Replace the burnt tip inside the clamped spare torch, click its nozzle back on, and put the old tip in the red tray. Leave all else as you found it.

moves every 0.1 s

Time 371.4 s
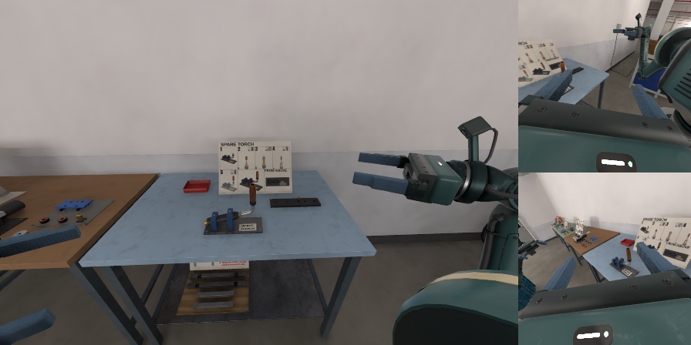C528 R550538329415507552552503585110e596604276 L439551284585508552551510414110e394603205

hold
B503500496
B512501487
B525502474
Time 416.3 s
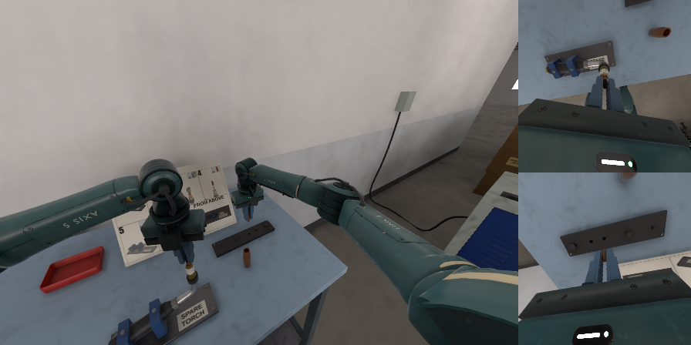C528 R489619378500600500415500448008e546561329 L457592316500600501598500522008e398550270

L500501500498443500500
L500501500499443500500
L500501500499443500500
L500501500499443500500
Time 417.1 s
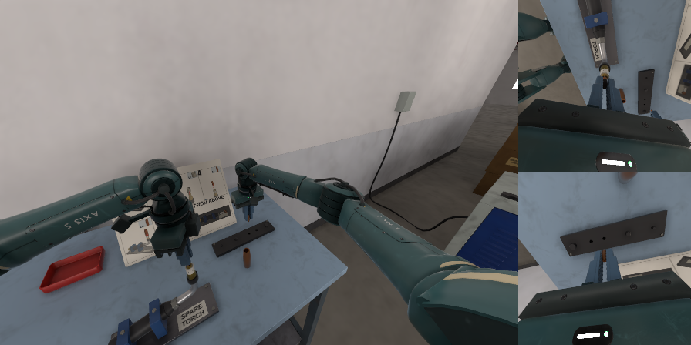C528 R489619378500600500415500448008e546561329 L457592316500600500488500599009e399551270

L500497500500487500500
hold
L500499500500500500500
hold
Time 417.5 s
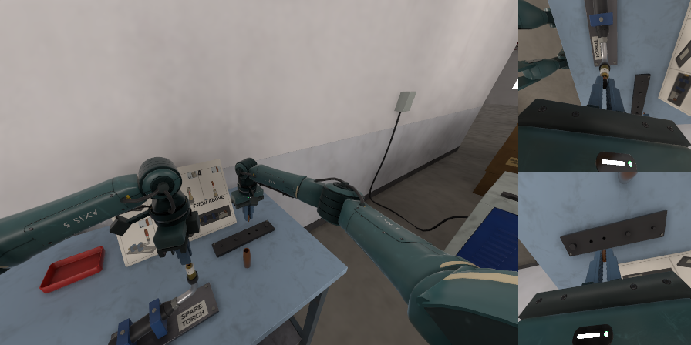C528 R489619378500600500415500448008e546561329 L457591316500600500477500597009e399551270

R500499499500499500500 L500499500
R498494495500496500500 L500493500
R494488490500493500500 L498485500e500487501
R490480483500490500500 L491480502502504500500e493479496
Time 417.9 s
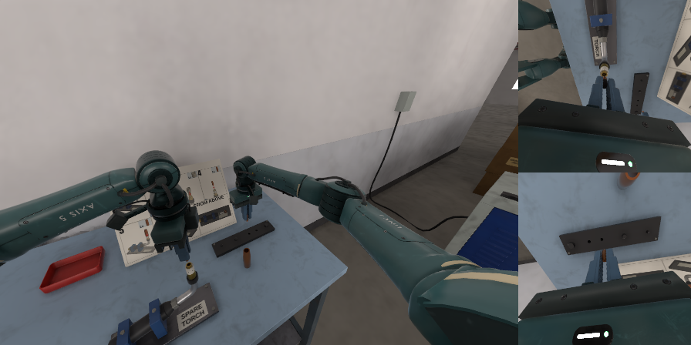C528 R488615375500600500419500442008e547560329 L457587316500600500477500597009e398549271

R486473477500488500500 L481481504503508501500
R483466471500487500500 L467489507505511502500
R482462468499487500500 L457498510507513503500
R481461467499487499500 L450504511509514504500
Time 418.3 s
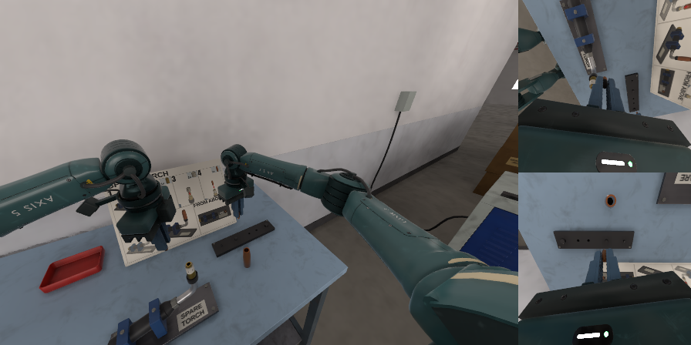C528 R482603365500600501429500429008e549556330 L445583319498600507491493599009e391544265

R480461466499486499500e493480501 L447505512509514505500
R480462465500486500500e490476502 L446505512508514506500
R480464464500486500500e491471501 L447506512508514507500
R479470462499487500500e489475499 L448509511508513508500
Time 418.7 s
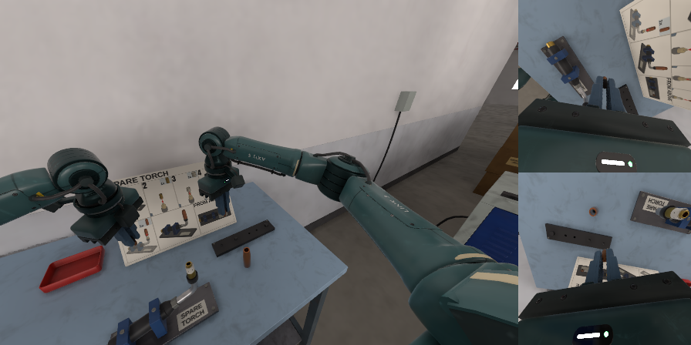C528 R474587350500600501445501417008e545546331 L422585324493598519513482597009e382545253

R477474459499487500500e484479498 L448511512508513509500
R476483455500486500500e483481497 L448516511507513509500
R476489453500486500500e481483496 L449517511506513510500
R477496453499487500500 L450520510506512511500
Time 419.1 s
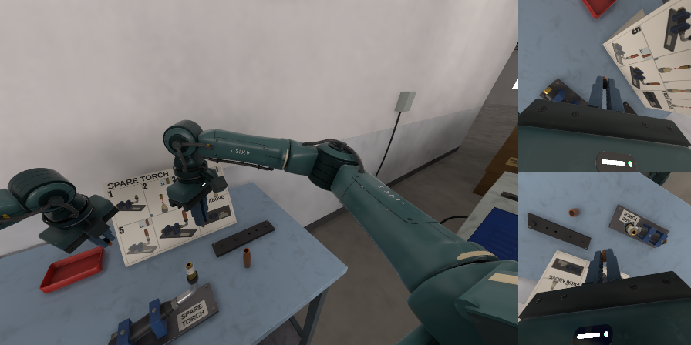C528 R463579329500600501465501406008e538538330 L398592329484594532536476590009e376548244

R478500456499487500500 L451522511506512511500
R482507464500486500500 L452524511505512511500
R487514474500487500500 L453525510504512512500
R493518486500489500500 L453525510504511512500
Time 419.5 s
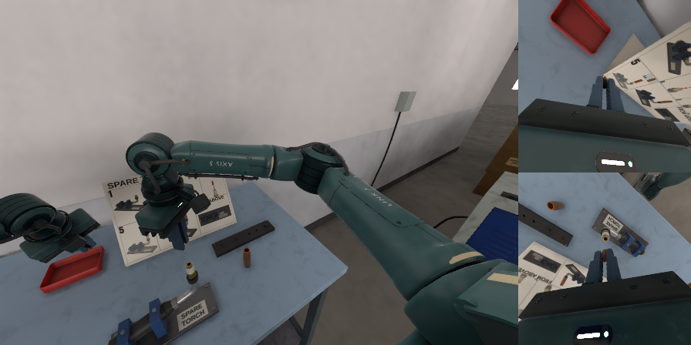C528 R456582315501600500483500401008e530538328 L378602333476588541555478580009e374552238

R497517494499491500500 L453525510504511513500
R500511499 L453526509503510513500
L454525509502510514500
R500500500 L459522509501511514500
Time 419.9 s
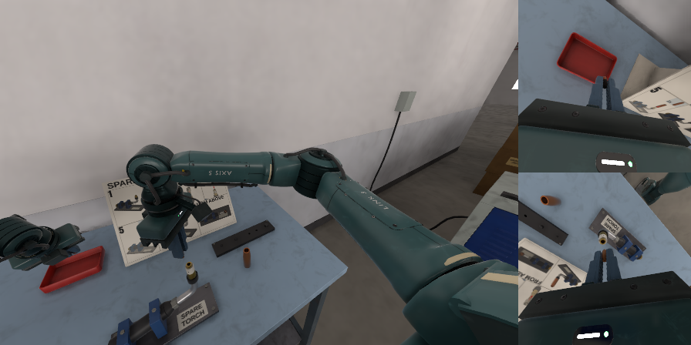C528 R456586315501600500489500401008e529541328 L358613337466581547570488570009e374556236

L465519508500511513500
L473514506499509511500
L482510504499507508500
L492505503500504504500
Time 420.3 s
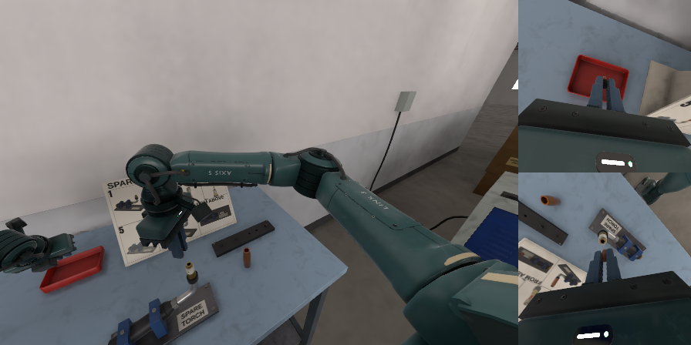C528 R456586314501600500489500401008e529541328 L348618339462577550579499561009e375559237

hold
hold
L501499500500500500500
R500501500
R502505501
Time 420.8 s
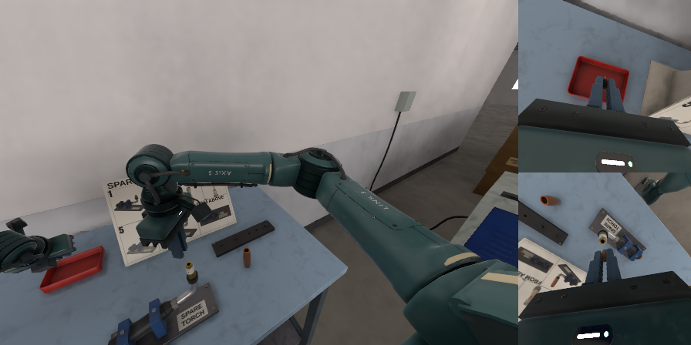C528 R456586314501600500489500401008e529541328 L347618339461577551580500560009e375559238

R505509501 L500500500
R507511501
R506510501
R504506501
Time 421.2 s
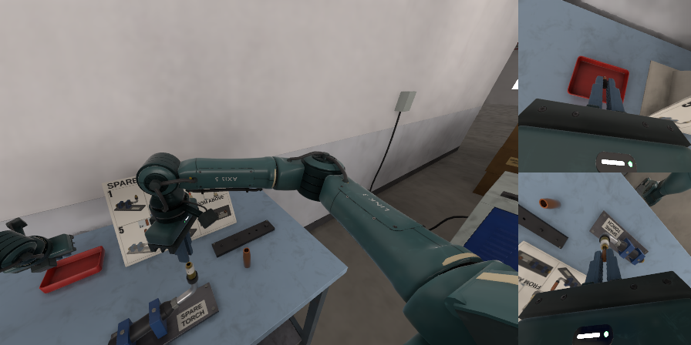C528 R458591315501600500489500401008e531543329 L347618339461577551580500560009e375559238

hold
R500500500
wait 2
R500501500
R500502500
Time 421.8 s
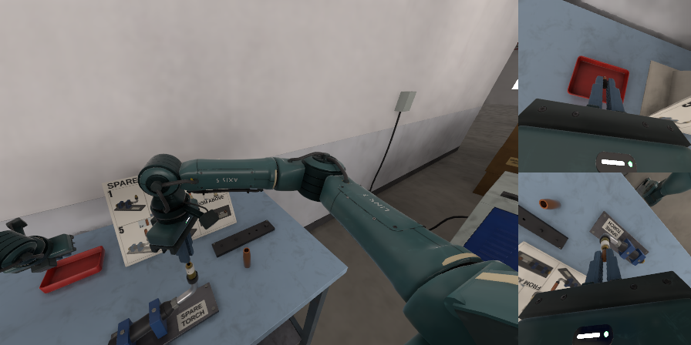C528 R458591315501600500489500401008e532543329 L347618339461577551580500560009e375559238

R500503500
R500504500
R500505500
R500505500
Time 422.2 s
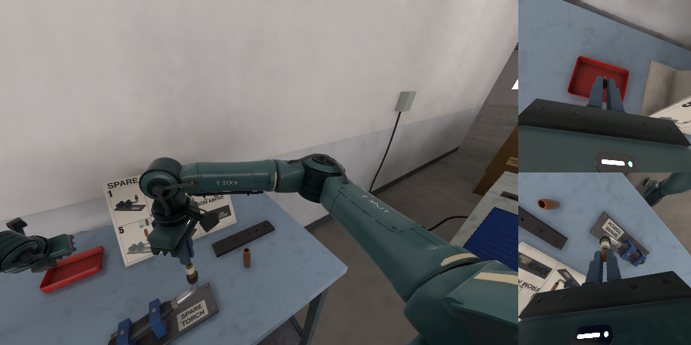C528 R458593315500600499489499401008e532544329 L347618339461577551580500560009e375559238

R500504500
R500504500501500500500
R500500500500500500500
R500500500499500500500
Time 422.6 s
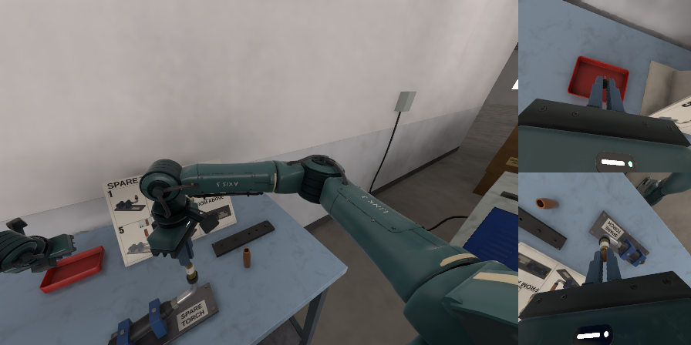C528 R458593315500600499489499401008e532545329 L347618339461577551580500560009e375559238

hold
hold
hold
R500501500500508500500
R500502500499518500500
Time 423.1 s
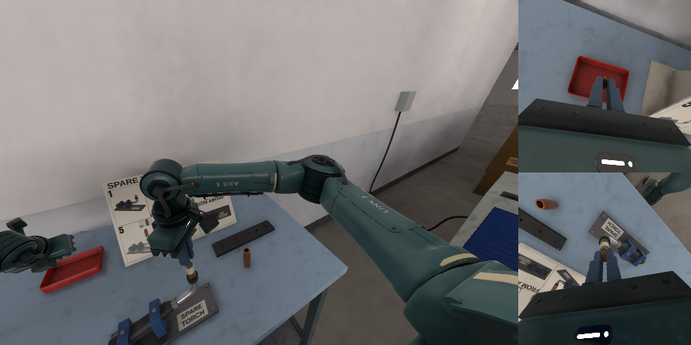C528 R458593315500600499485499401008e532545329 L347618339461577551580500560009e375559238

R500502500499534500500
R500502500499547500500
R500502500500555500500
R500502500499557499500
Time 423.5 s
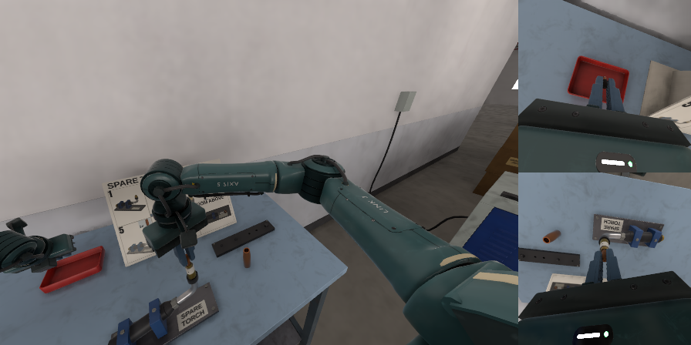C528 R458593315500600499431499428008e532545329 L347618339461577551580500560009e375559238

R500502500499557499500
R500502500499556499500
R500502500500556500500
R500502500500557500500
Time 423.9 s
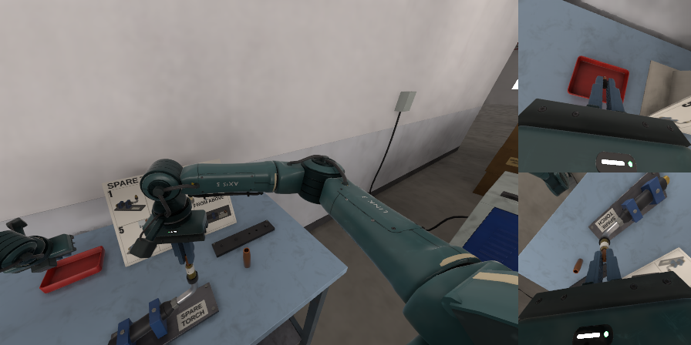C528 R458593315500600499400500500008e532545329 L347618339461577551580500560009e375559238

R500502500499557499500
R500502500499557499500
R500502500500556499500
R500502500500557500500
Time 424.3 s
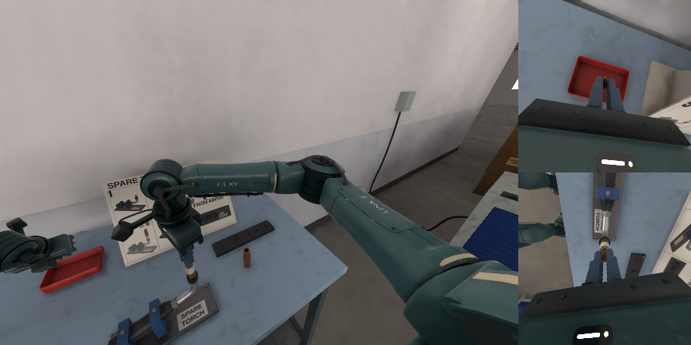C528 R458593315500600499425501566008e532545329 L347618339461577551580500560009e375559238

R500502500500557500500
R500502500499557499500
R500502500499556499500
R500502500499556499500
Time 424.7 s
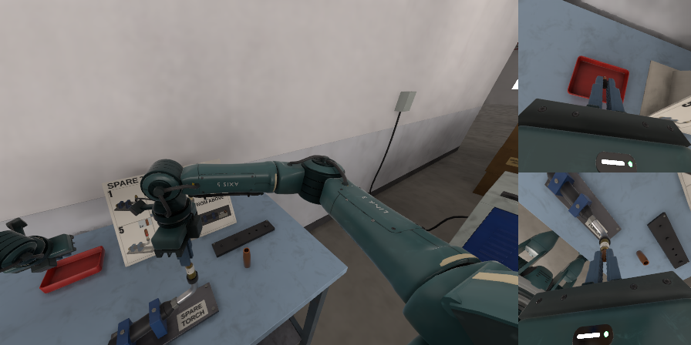C528 R458593315500600499506501600008e532545329 L347618339461577551580500560009e375559238

R500502500499557499500
R500502500499557499500
R500502500499557499500
R500502500499556499500
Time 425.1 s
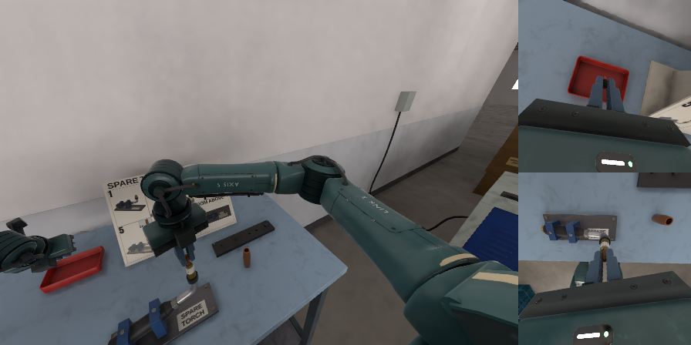C528 R458593315500600499577501564008e532545329 L347618339461577551580500560009e375559238

R500502500499557499500
R500502500499557499500
R500501500499557499500
R500501500499556499500
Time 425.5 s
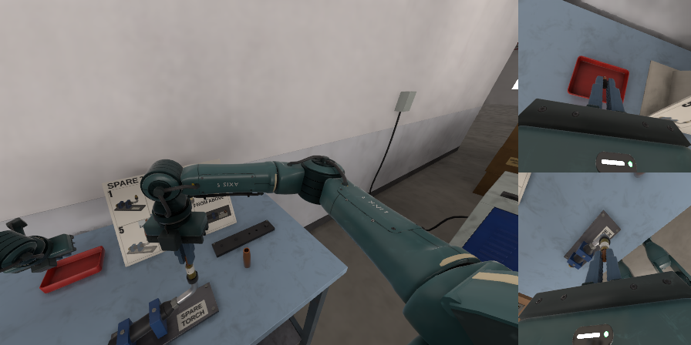C528 R458594315500600499599500488008e532545329 L347618339461577551580500560009e375559238

R500501500499556500500
R500501500500554500500
R500499500500542499500
R500496500499526499500
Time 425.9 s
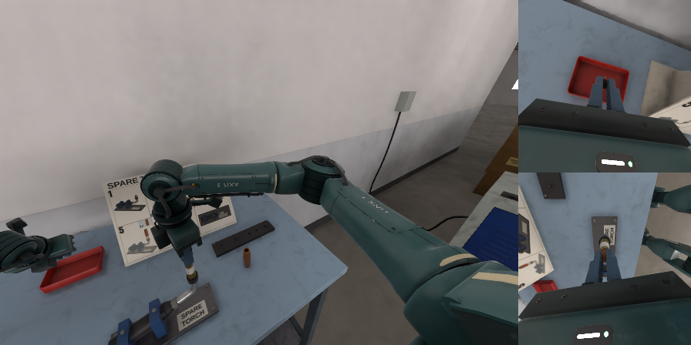C528 R458594315500600499570500428008e532545329 L347618339461577551580500560009e375559238

R500496500499513500500
hold
hold
hold
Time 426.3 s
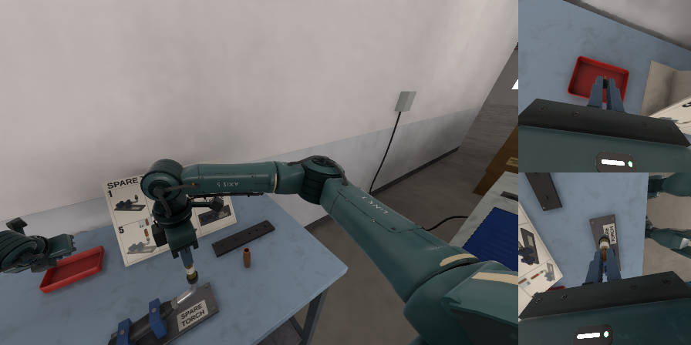C528 R458593315500600499557499417008e532545329 L347618339461577551580500560009e375559237

R500498500500496500515
R500500500500489500508
R501501500500471500500
R501502500500453500500
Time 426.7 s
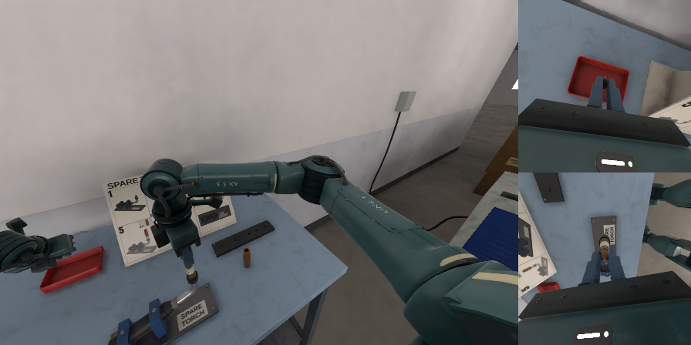C528 R458593315500600499572499430016e532545329 L347618339461577551580500560009e375559238

R500501500500444501500
R500501499500443501500
R500501500501443501500
R500500500501442500500
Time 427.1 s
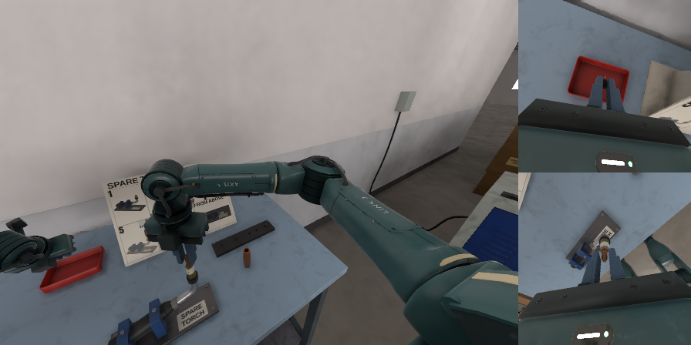C528 R458594315500600499600500504016e532546329 L347618339461577551580500560009e375559238

R500500500500442500500
R500500500500442500500
R500500500500442501500
R500500500500442501500
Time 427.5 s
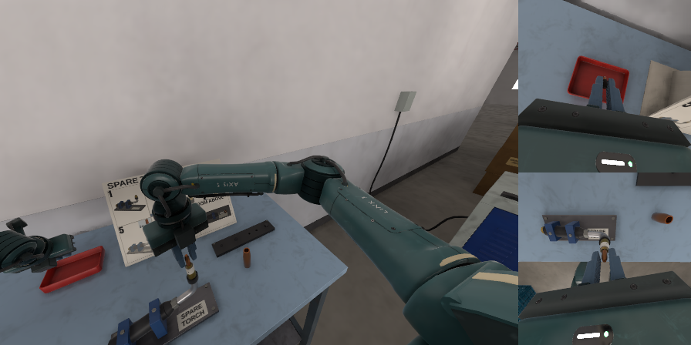C528 R458594315500600499571501570016e532545329 L347618339461577551580500560009e375559238

R500500500500443501500
R500500500500443500500
R500500500501443500500
R500500500500442501500
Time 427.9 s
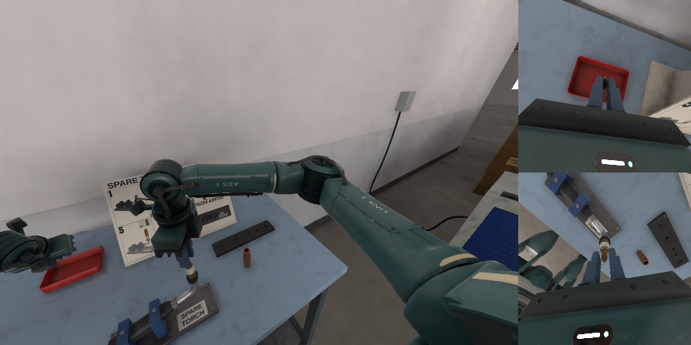C528 R458594315500600499496501600016e532545329 L347618339461577551580500560009e375559238

R500500500500442501500
R501500500500442501500
R500500500500442500500
R500500500500443500500
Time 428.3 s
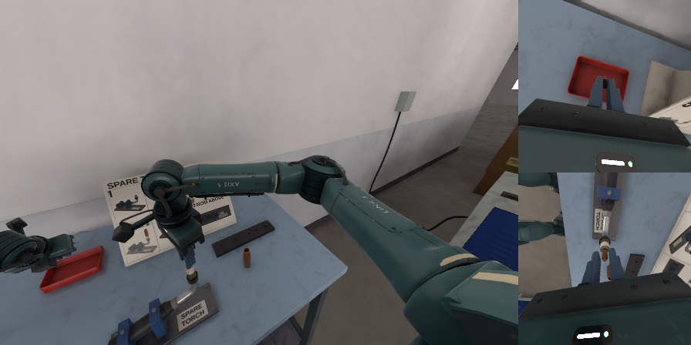C528 R458594315500600499417501555016e532545329 L347618339461577551580500560009e375559238

R500500500500443501500
R500500500500442501500
R500500500500442501500
R500500500501442500500
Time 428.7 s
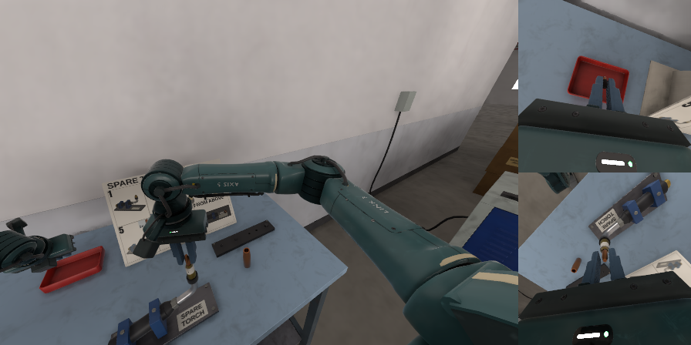C528 R458594315500600499403499475016e532545329 L347618339461577551580500560009e375559238

R500500500501443500500
R500500500500443500500
R500500500500442500500
R500500500500445501490
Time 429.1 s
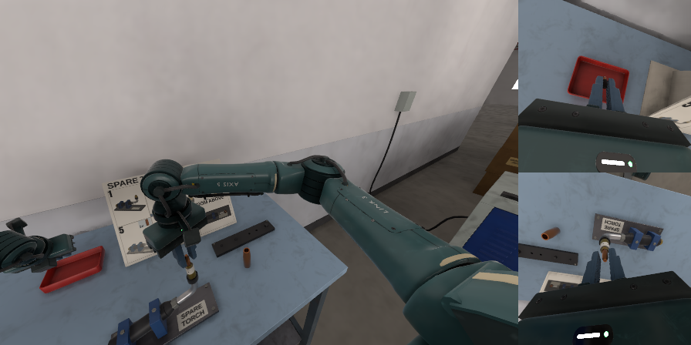C528 R458594315500600499444499417016e532545329 L347618339461577551580500560009e375559238

R500500500500462501500
R500500500500484500500
R500500500500516499500
R500500500500542499500
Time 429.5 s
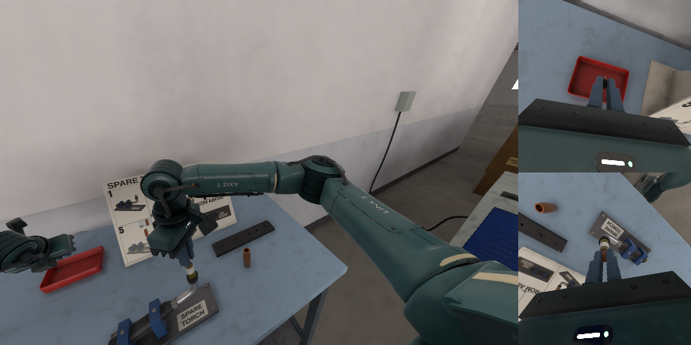C528 R458594315500600499483499401009e532545329 L347618339461577551580500560009e375559238

R500500500500555500500
R500500500500558500500
R500500500499558500500
R500500500499558499500
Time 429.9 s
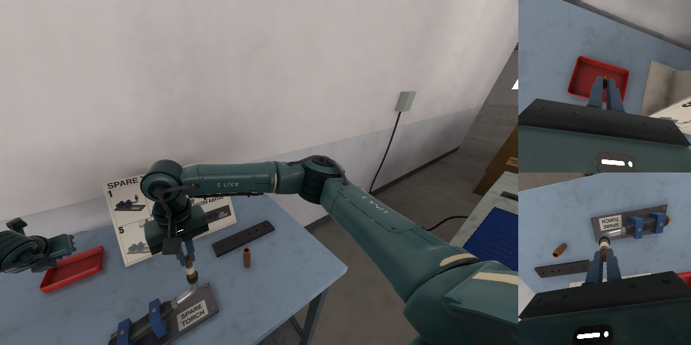C528 R458594315500600499413499451009e532545329 L347618339461577551580500560009e375559238

R500500500500557499500
R500500500500557500500
R500500500500558500500
R500500500500558500500
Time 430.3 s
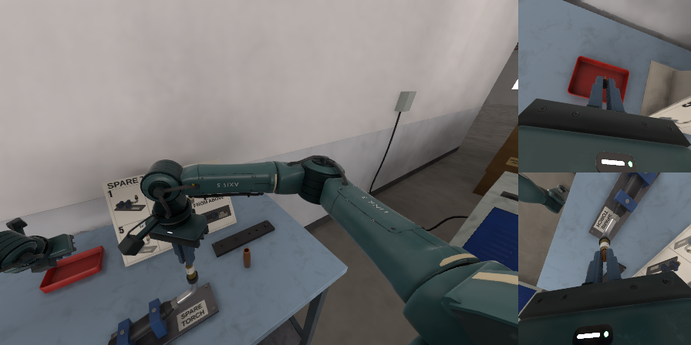C528 R458594315500600499405500531009e532545329 L347618339461577551580500560009e375559238

R500500500500558500500
R500500500500558500500
R500499500499558500500
R500499500499558499500
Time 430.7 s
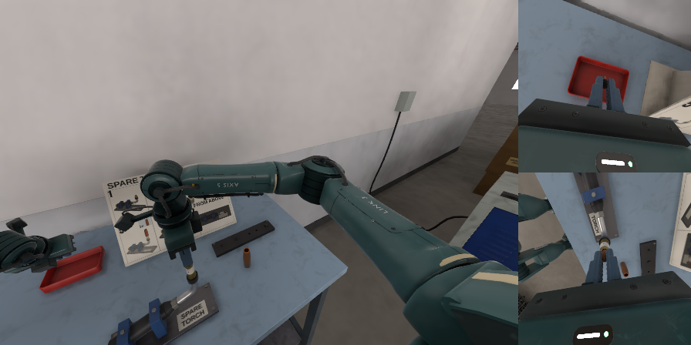C528 R458594315500600499460501592009e532546329 L347618339461577551580500560009e375559238

R500499500500557499500
R500499500500558499500
R501499500500558500500
R501499500499558500500
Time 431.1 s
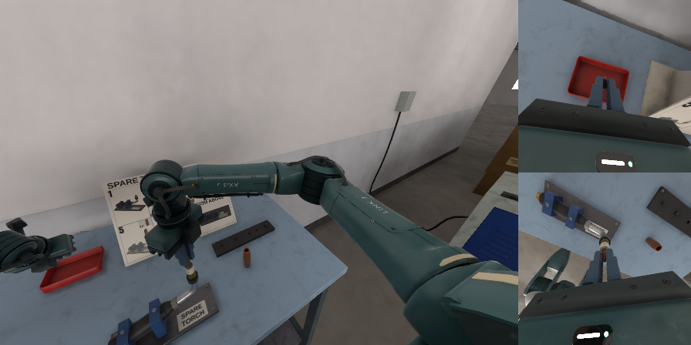C528 R458594315500600499531501595009e532546329 L347618339461577551580500560009e375559238

R500499500499557499500
R500499500499557499500
R500499500500558499500
R500499500500558500500
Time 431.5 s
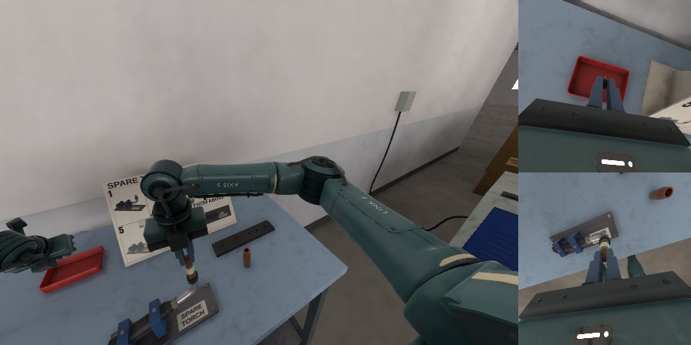C528 R458594315500600499591500541009e532546329 L347618339461577551580500560009e375559238

R500499500500558500500
R500499500499558500500
R500499500499558499500
R500499500500555499500
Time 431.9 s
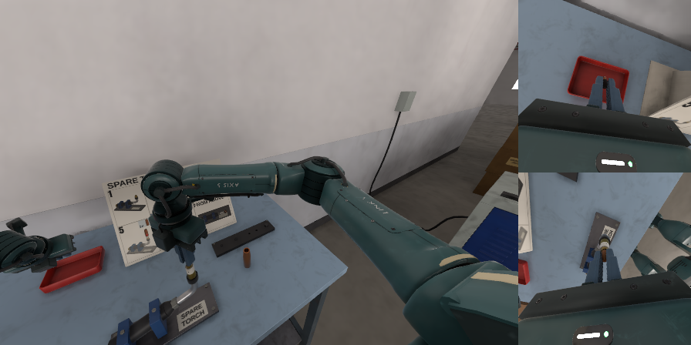C528 R458594315500600499587499450009e532546329 L347618339461577551580500560009e375559238

R500499500500542500500
R500499500500527500500
R500499500500513500500
hold
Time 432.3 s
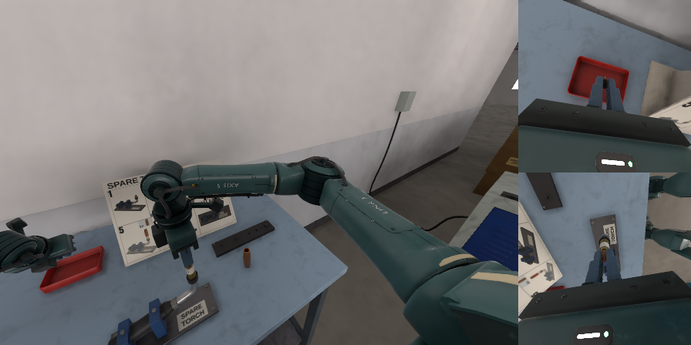C528 R458594315500600499557499418009e532546329 L347618339461577551580500560009e375559238

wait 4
R500498500
hold
hold
R500498500500496500508
R500499500500489500500
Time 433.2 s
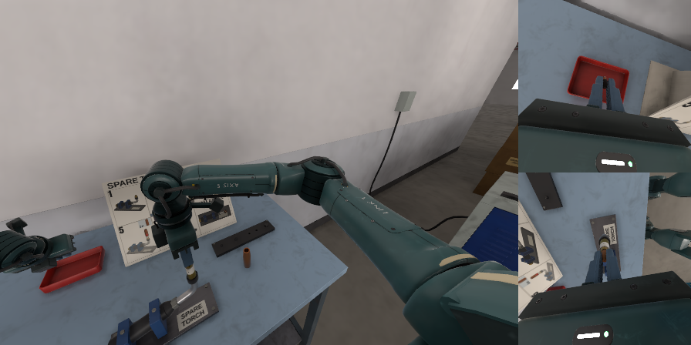C528 R458594315500600499558500419011e532546329 L347618339461577551580500560009e375559238

R500499500500471500500
R500501500500454500500
R500501500500445500500
R501501500500443500500
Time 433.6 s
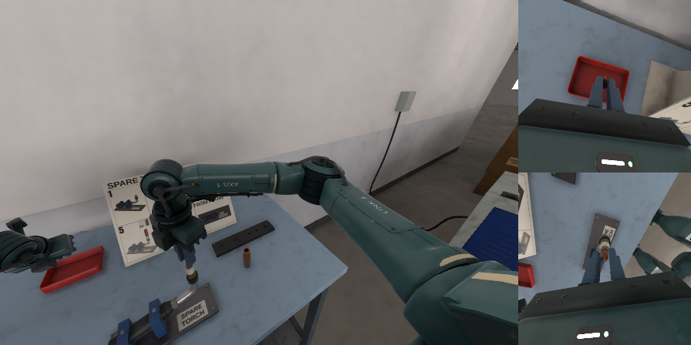C528 R458593315500600499589500454017e532546329 L347618339461577551580500560009e375559238

R501500500500442500500
R500500500500442501500
R500500500500442501500
R500500500500442501500
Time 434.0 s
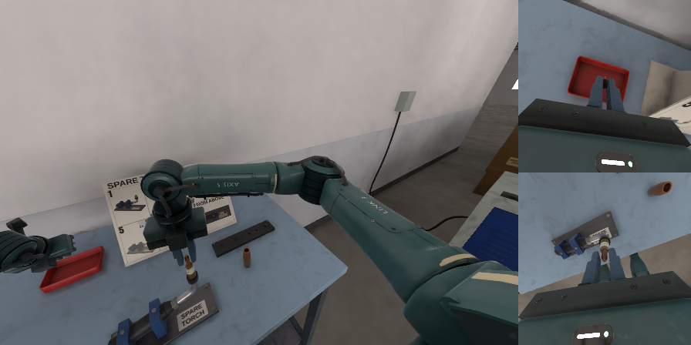C528 R458594315500600499589501545017e532546329 L347618339461577551580500560009e375559238

R500500500500442501500
R500500500500443501500
R500500500501443500500
R500500500501442500500
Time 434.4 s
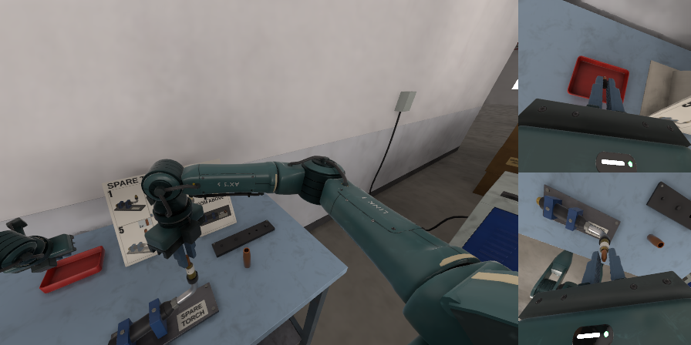C528 R458594315500600499537501593017e532546329 L347618339461577551580500560009e375559238

R500500500500442501500
R500500500500442501500
R500500500500442501500
R500500500500442500500
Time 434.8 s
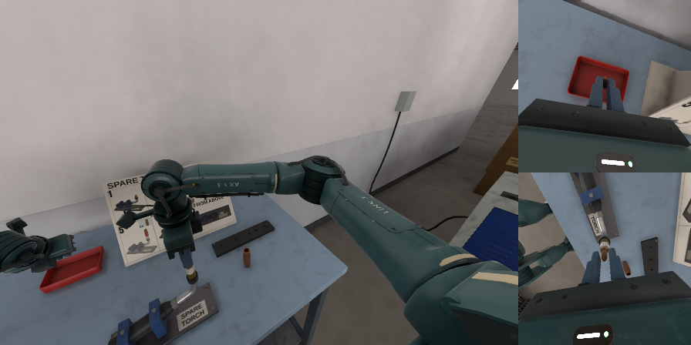C528 R458594315500600499446501584017e532545329 L347618339461577551580500560009e375559238

R500500500500443500500
R500500500500443500500
R500500500500442501500
R500500500500442501500
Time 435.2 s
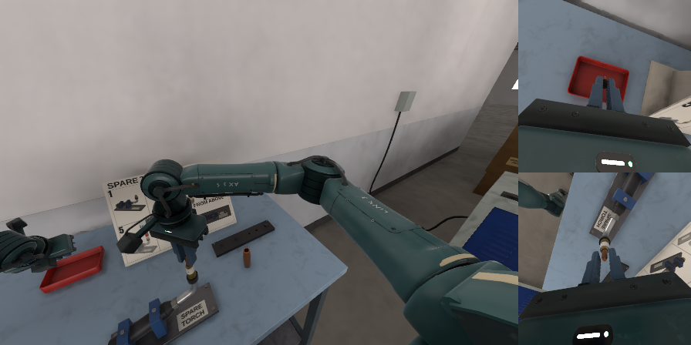C528 R458594315500600499401500517017e532545329 L347618339461577551580500560009e375559238

R500500500500443501500
R500500500501442500500
R500500500501442500500
R500500499500442500500
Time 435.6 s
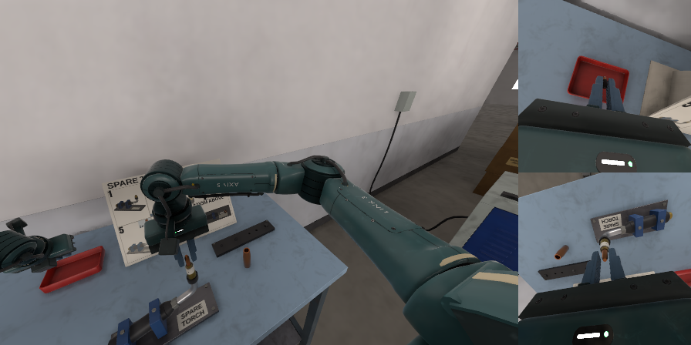C528 R458594315500600499421500438017e532545329 L347618339461577551580500560009e375559238

R500500500500443501500
R500500500500446501490
R500500500500462500500
hold
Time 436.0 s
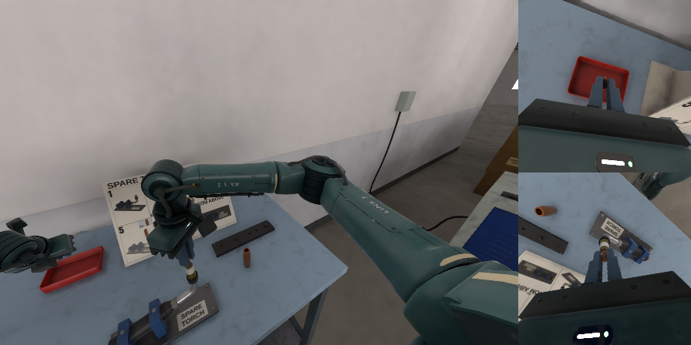C528 R458594315500600499482499402009e532545329 L347618339461577551580500560009e375559238

R500500500500515500500
R500500500500542500500
R500500500500555499497
R500500500500558499500
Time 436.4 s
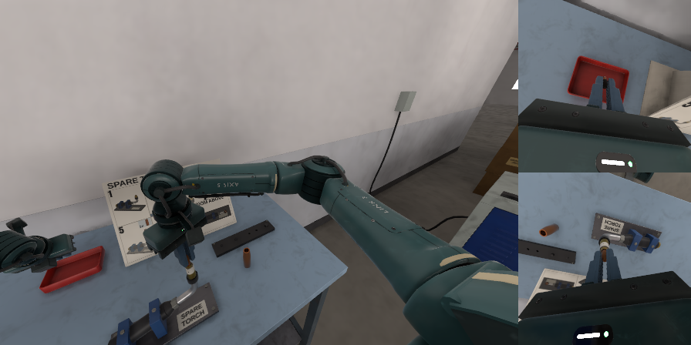C528 R458594315500600499441499419009e532545329 L347618339461577551580500560009e375559238

R500500500500558500500
R500499500500558500500
R500499500499558500500
R500499500499558499500
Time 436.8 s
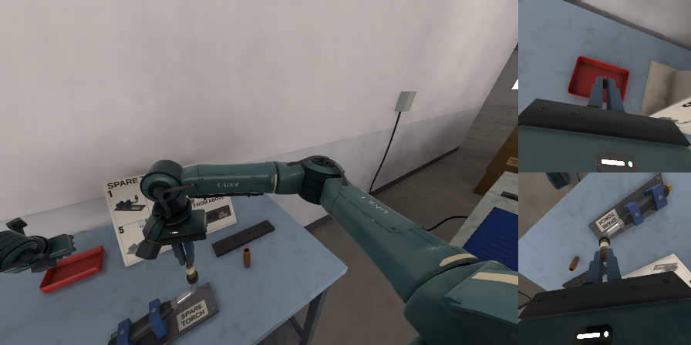C528 R458594315500600499400500490009e532545329 L347618339461577551580500560009e375559238

R500499500500558499500
R500499500500558500500
R500499500500557500500
R500499500500557500500
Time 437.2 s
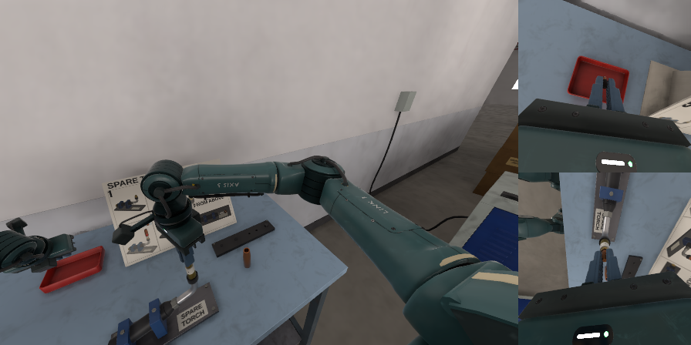C528 R458594315500600499426500567009e532546329 L347618339461577551580500560009e375559238

R500499500500558499500
R501499500500558500500
R501499500500558500500
R501499500499558499500
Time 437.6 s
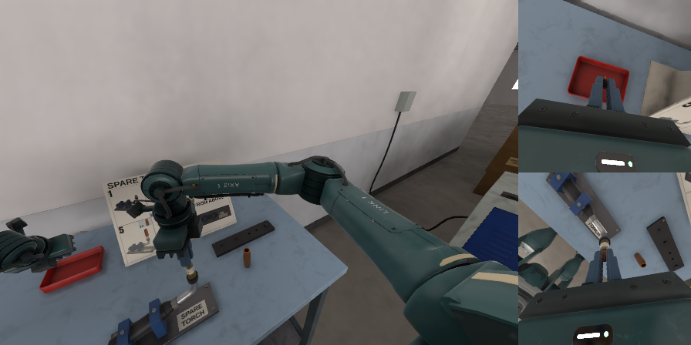C528 R458594315499600499490501600009e532546329 L347618339461577551580500560009e375559238

R500499500499558499500
R500499500500557499500
R500499500500557499500
R501499500500558500500
